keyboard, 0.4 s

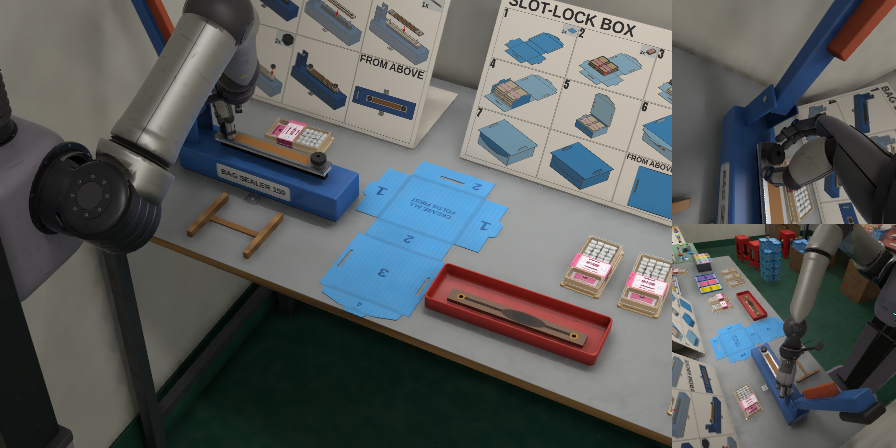R -218 1142 1536, 0 100 0, -27 0 96, 35, tips 12 15 104, 20 62 105, 5 63 105, -8 34 56. Camera 1239, -2 67 75, 100 3 0

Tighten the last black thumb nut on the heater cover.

> r1 q37
